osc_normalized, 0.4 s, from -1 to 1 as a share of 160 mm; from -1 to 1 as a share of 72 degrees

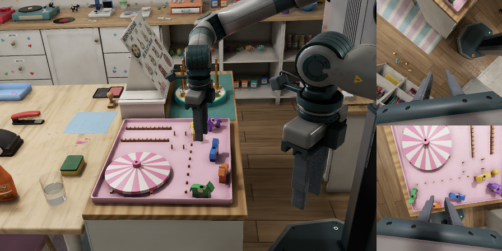R 523 -55 917, -1 -1 -100, -46 -89 1, 34. L 397 474 1094, 0 0 -100, -78 -63 0, 42. Base. Camera 647 1000 1570, -7 -86 -50, -99 11 -5

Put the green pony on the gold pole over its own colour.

[0.083, 0.538, -0.159, -0.001, 0.002, -0.027, 0.47, 0.000, 0.000, 0.000, 0.000, 0.000, 0.000, 0.35, 0.000, 0.000, 0.000]
